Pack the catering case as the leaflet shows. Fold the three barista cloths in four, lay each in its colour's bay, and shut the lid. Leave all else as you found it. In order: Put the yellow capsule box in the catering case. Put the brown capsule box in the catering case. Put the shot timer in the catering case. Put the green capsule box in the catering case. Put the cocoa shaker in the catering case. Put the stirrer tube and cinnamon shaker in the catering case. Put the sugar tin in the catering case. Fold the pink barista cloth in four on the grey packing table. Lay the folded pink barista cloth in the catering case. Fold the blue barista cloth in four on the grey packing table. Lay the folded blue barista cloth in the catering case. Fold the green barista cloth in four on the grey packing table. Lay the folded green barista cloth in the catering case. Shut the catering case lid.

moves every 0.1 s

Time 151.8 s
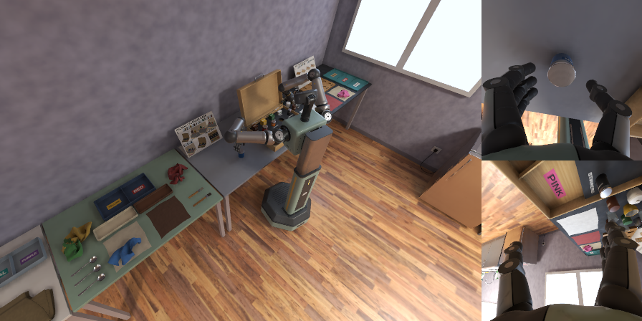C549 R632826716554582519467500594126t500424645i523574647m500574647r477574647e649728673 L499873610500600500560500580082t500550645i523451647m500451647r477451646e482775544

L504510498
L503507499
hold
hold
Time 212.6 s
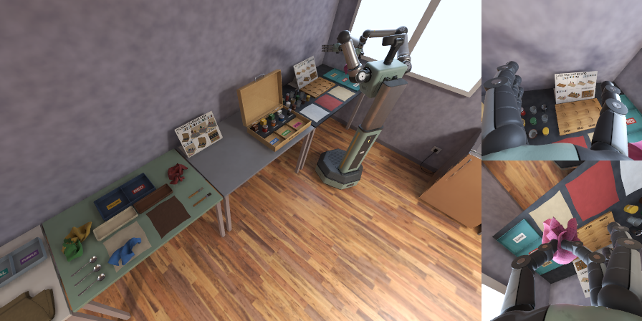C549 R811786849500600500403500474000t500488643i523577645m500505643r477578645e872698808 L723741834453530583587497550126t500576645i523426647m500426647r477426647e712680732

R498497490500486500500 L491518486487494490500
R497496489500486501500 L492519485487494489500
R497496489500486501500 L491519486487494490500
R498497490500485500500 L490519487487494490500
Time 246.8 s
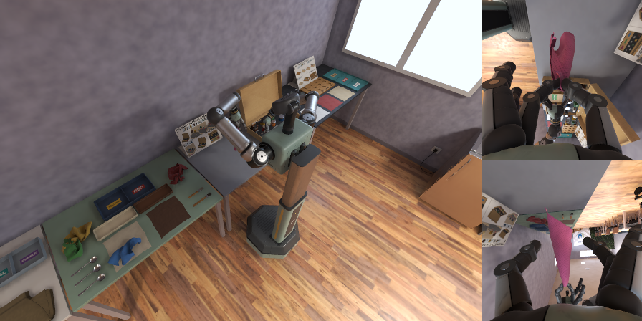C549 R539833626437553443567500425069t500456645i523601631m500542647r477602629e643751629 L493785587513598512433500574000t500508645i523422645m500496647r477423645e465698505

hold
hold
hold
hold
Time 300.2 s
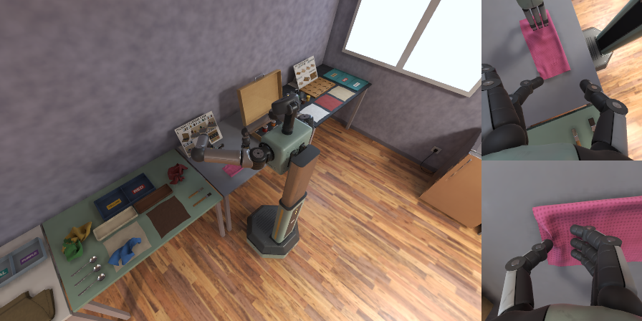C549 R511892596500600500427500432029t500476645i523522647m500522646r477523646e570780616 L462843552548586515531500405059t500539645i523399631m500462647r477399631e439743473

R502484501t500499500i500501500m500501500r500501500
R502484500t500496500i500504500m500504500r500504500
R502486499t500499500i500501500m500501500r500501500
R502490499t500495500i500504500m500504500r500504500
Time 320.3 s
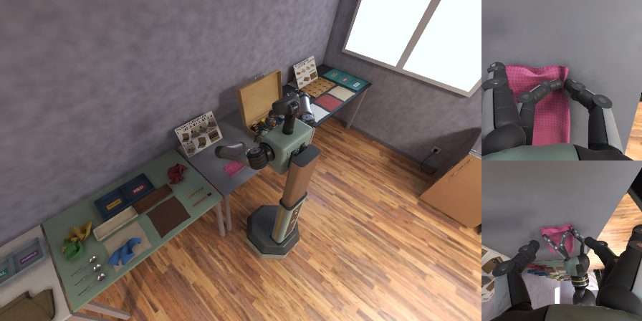C549 R540868619463587467567500426074t500454645i523602629m500545647r477601631e626757633 L519896591517593532566513426000t500512643i523411640m500494643r477411640e466788518

Li500502501r500502501
Lr500502501
Lt500492497i500502501m500509497r500504502
Li500503502
Lt500491497i500504502m500510496
Lt500489495m500513494r500504502
Lt500486494i500501500m500516492
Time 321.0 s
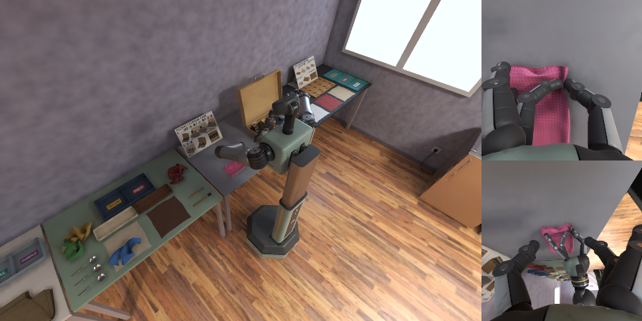C549 R540868619463587467567500426074t500454645i523602629m500545647r477601631e626757633 L519896591517593532566513426000t500512644i523417643m500494644r477418644e466788518

Lt500484493i500502501m500519490
Lt500482491i500503501m500522488r500502501
Lt500481491i500504502m500524487r500502501
hold
Li500503501
hold
Lt500481490m500524486
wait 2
L499497499
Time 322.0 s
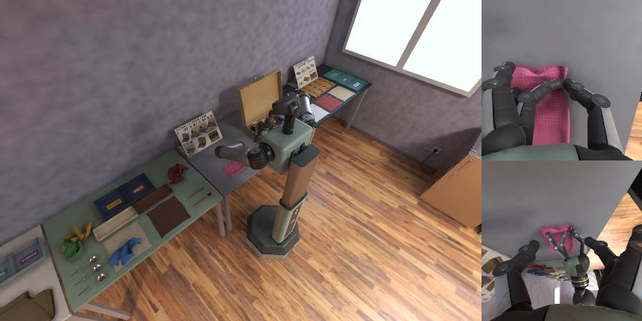C549 R540868619463587467567500426074t500454645i523602629m500545647r477601631e626757633 L519896591517593532566513426000t500511644i523422645m500494644r477421645e466788518

L498493499
L498489499t500483492i500501500m500521489r500501500
L498487499t500489495i500501501m500513494
L498485500t500492497m500509497r500501500e496490502
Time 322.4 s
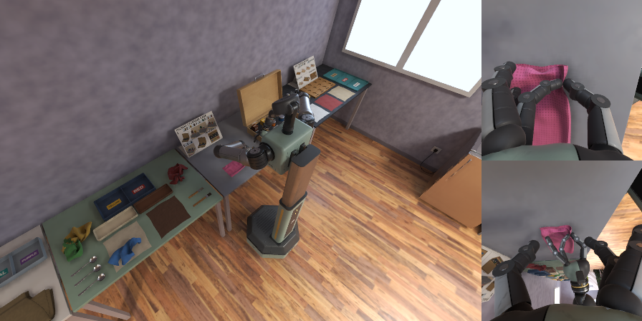C549 R540868619463587467567500426074t500454645i523602629m500545647r477601631e626757633 L518892591517593532566513426000t500511644i523423645m500494644r477422645e464786518

L498484500r500501500e496489502
L498483499e495490501
L497484499t500491496m500510496
L498486499i500500499
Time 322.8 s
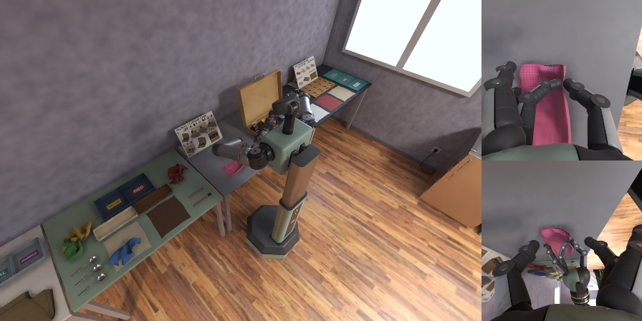C549 R540868619463587467567500426074t500454645i523602629m500545647r477601631e626757633 L517885592517593532566514426000t500511645i523423646m500494644r477423645e462782518

L498489499
L499492499
L499494499
Li500499500
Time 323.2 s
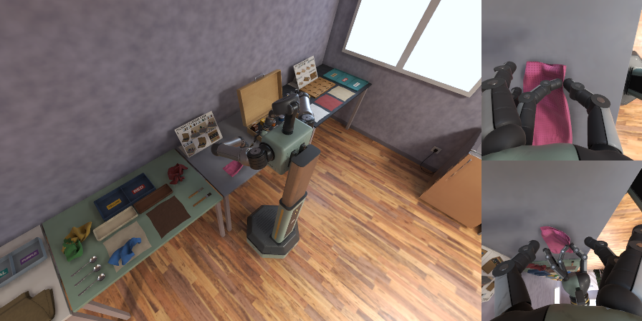C549 R540868619463587467567500426074t500454645i523602629m500545647r477601631e626757633 L517882592517593532566513426000t500511645i523423645m500494644r477423645e460780517

hold
L500499499
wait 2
R498500498499500501500 L498496498
R496501497498500502500t500501500m500499500r500502498 L497493498499500499500
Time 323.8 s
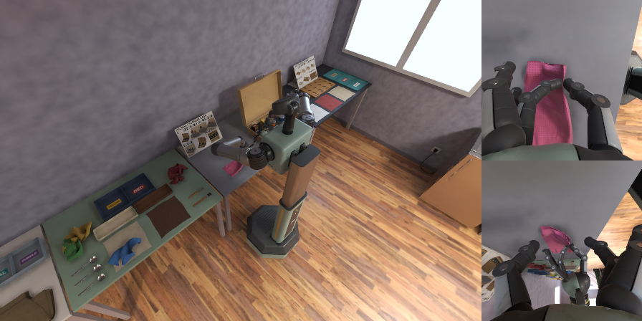C549 R540869619462586466567500426074t500454645i523602629m500545647r477601631e626757633 L516881592517593532566513426000t500511645i523422645m500494644r477423645e460779517

R494501496496500504500t500504500i500499501m500495500r500501499 L495489499499500498500
R492501495495500506500t500501500i500501500m500499500r500502498 L493486499499500498500
R492502495495500506500t500503500m500497500r500502498 L491485500498500498500
R492502496496500506500t500507500i500497503m500490499r500500499 L492486500498500497500e496488500
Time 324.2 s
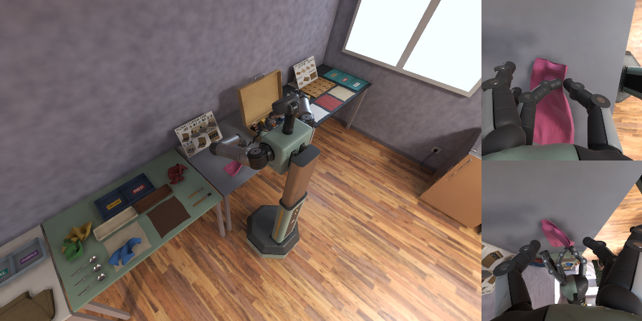C549 R536869617455580460567500426069t500456645i523603629m500542647r477600632e626760632 L513875592520593530567509426000t500511645i523422645m500494644r477423645e458776516

R492502495495500506500t500501500i500499500m500498500r500503497 L492485500498500497500
R491503494495500506500t500505500i500499501m500493499r500502498 L492485499498500498500
R491503494495500506500t500499500i500502498m500503500r500504496 L492485498498500498500
R491501494495500506500t500501500i500504496m500501500 L492485498499500497500
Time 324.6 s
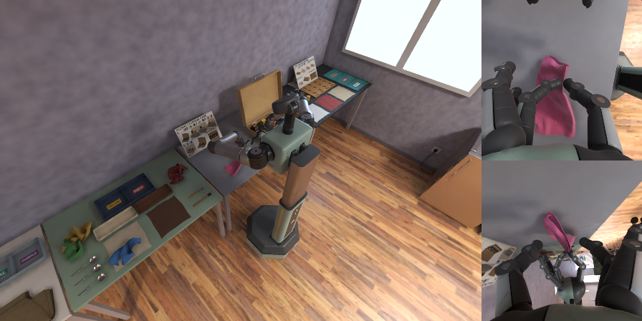C549 R532871615449572453567500426061t500459645i523600631m500537646r477598633e625764632 L510869592524593527567505426000t500511645i523422645m500494644r477423645e456771515

R491501495495500506500i500503497 L492485497499500497500
R491502495495500506500t500501500i500503497r500506494 L492485498498500498500
R493502495496500506500i500504497 L493486499498500498500
R495501495497500505500i500503498r500505496 L494488500499500498500
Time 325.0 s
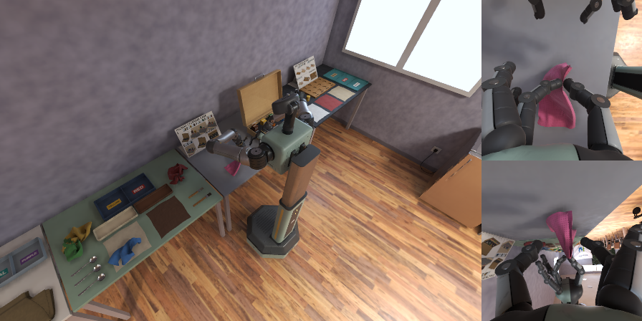C549 R529872613443564448567500426062t500459645i523602630m500538646r477599632e624769631 L507863592527593525567501426000t500511645i523422645m500494644r477423645e453768513

R496500496498500503500t500501500 L495491499
R497500497498501502500r500504496 L496494498
Rr500502498 L498497498
Ri500501499r500501499
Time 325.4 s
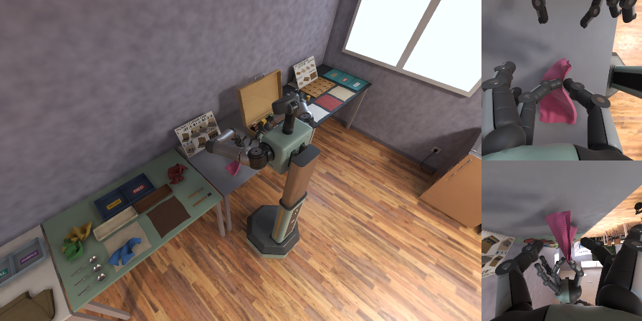C549 R528872613441561447567500425061t500460645i523601630m500538646r477603629e623771631 L505861592528593525567500426000t500511645i523422645m500494644r477423645e452767512

hold
R500499499 L500499499
hold
hold
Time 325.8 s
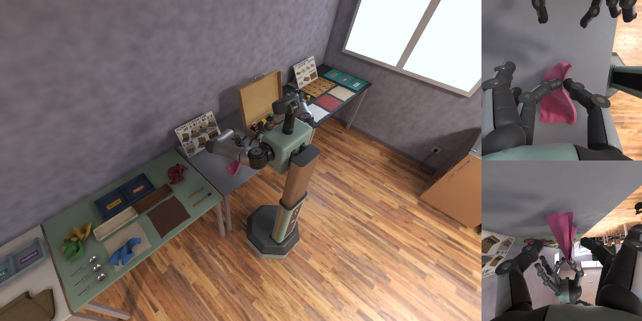C549 R528872613441561447567500425061t500460645i523601630m500538646r477603629e624771631 L505861592528593525567500426000t500511645i523422645m500494644r477423645e452767512

hold
hold
hold
hold
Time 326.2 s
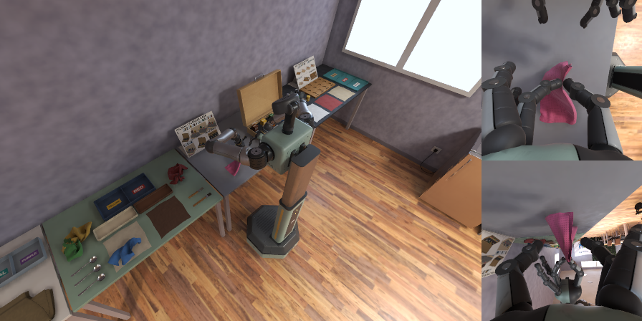C549 R528872613441561447567500425061t500460645i523601630m500538646r477603629e623771631 L505861592528593525567500426000t500511645i523422645m500494644r477423645e452767512

hold
hold
hold
hold
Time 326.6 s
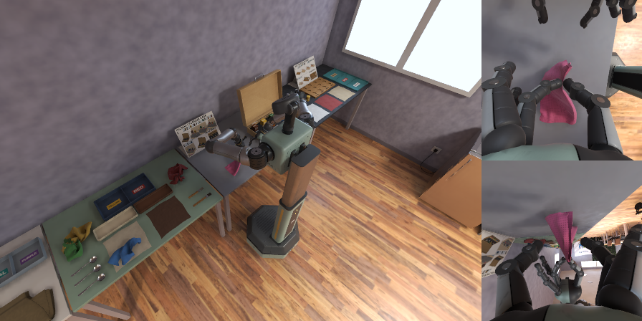C549 R528872613441561447567500425061t500460645i523601630m500538646r477603629e623771631 L505861592528593525567500426000t500511645i523422645m500494644r477423645e452767512

hold
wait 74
R499500496500502501500
R498500493499504503500
R498501489498507505500
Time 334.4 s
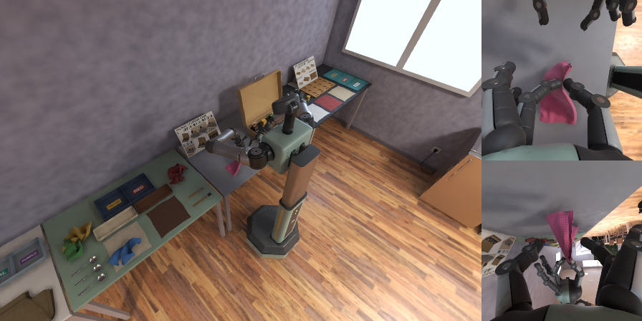C549 R527872611439560449564500424061t500460645i523601630m500538646r477603629e625772630 L505861592528593525567500426000t500511645i523422645m500494644r477423645e452767512

R498501487497510506500
R497501486497510506500
R496501485497510506500
R496501486497511506500
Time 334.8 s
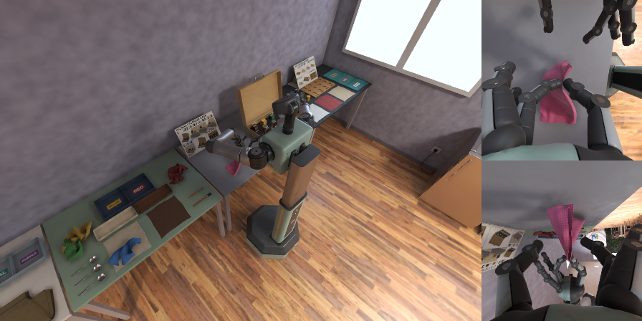C549 R526873606427552456552501415061t500460645i523601631m500538647r477603629e631778627 L506861592528593525567500426000t500511645i523422645m500494644r477423645e452767512

R496501486497511506500
R497501485497510506500
R497502486497510507500
R495502486497511507500
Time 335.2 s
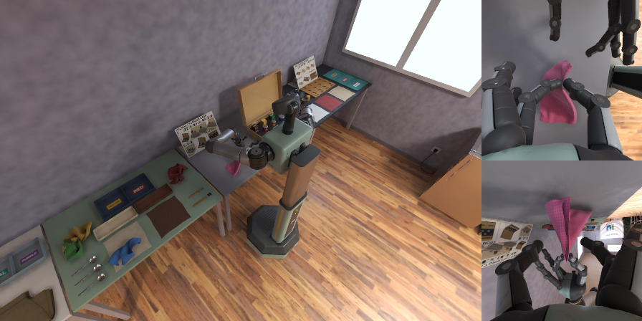C549 R524874601416543466538501408061t500460645i523601631m500539647r477603629e636784623 L505861592528593525567500426000t500511645i523422645m500494644r477423645e452767512

R493502487497511506500t500502500m500498500
R490503489498509505500t500503500i500501499m500496500r500499501
R487504491499507504500t500507499i500499501m500489499r500496503e490516495
R485504493499506503500t500502500i500502498m500498500r500499500
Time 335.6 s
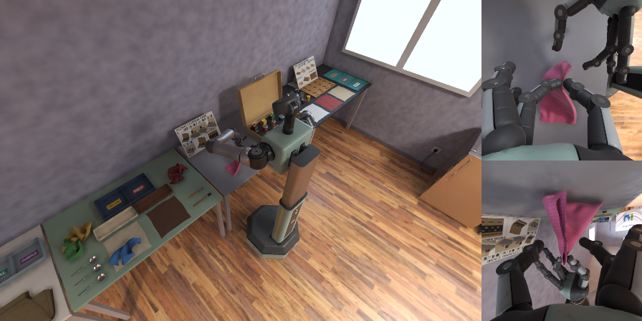C549 R520875597409535476525500403055t500462645i523601631m500535646r477602630e635791620 L505861592528593525567500426000t500511645i523422645m500494644r477423645e452767512

R483505494499505503500t500505499i500501499m500494499r500499500
R485505496500504502500t500501500i500502498m500502500r500503498
R487505497500504502500m500501500
R491503497i500503497
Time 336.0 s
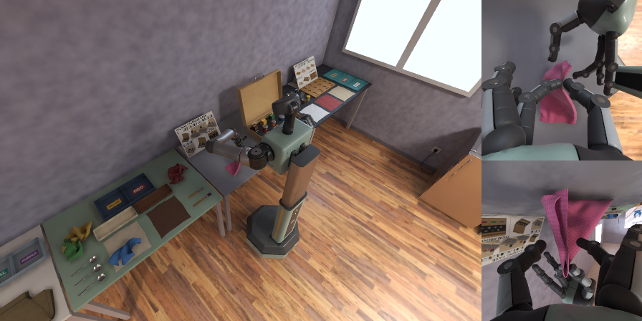C549 R513878595407531482519500402050t500465644i523600632m500532646r477603629e630797617 L505861592528593525567500426000t500511645i523422645m500494644r477423645e452767512

R495501497500502501500
hold
R499500498i500504497
hold
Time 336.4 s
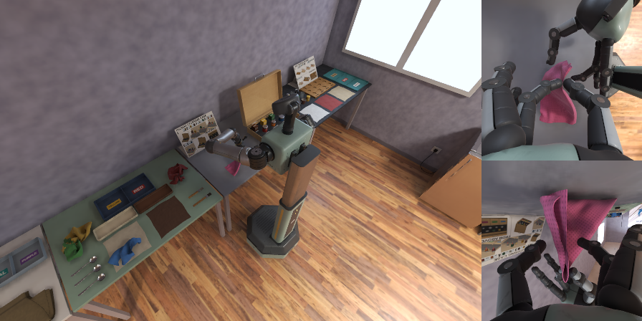C549 R511878595406531484517500401051t500465645i523601631m500533646r477603629e629799616 L505861592528593525567500426000t500511645i523422645m500494644r477423645e452767512

R500499499i500503498
hold
Rt500502500m500499500
Rt500504500i500499501m500496500
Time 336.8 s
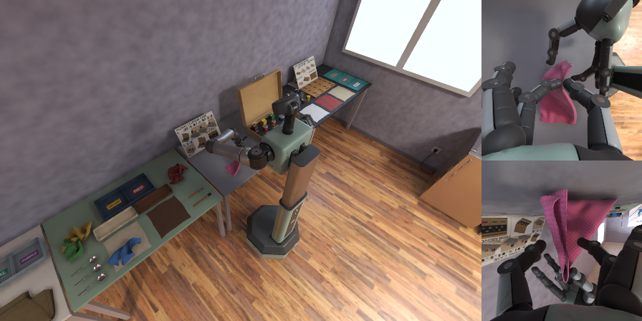C549 R511878595406531484517500401050t500465645i523603629m500533646r477603629e629799616 L505861592528593525567500426000t500511645i523422645m500494644r477423645e452767512

Rt500504500
Rt500501500m500499500
Rt500506499i500499500m500492498r500499501
Rt500501500i500500499m500499500r500500499
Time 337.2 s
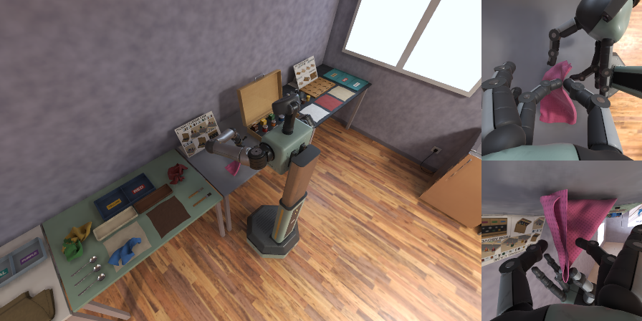C549 R511878595406531484517500401044t500468645i523602630m500529646r477602629e629799616 L505861592528593525567500426000t500511645i523422645m500494644r477423645e452767512

Rt500503500i500500499m500495500r500499500
Rt500510498i500497503m500486497r500498502
Rt500502501i500501500m500499501r500502498
Rt500504501m500499501
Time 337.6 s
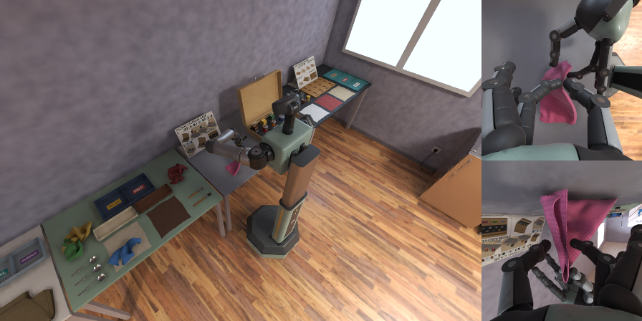C549 R511878595406531484517500401027t500475644i523601631m500519644r477599633e629799616 L505861592528593525567500426000t500511645i523422645m500494644r477423645e452767512

Rt500502500i500501500m500498500r500503497
Rt500508498i500497502m500488497r500500499
Rt500502500i500501499m500498500r500504497
Rt500503501m500499502
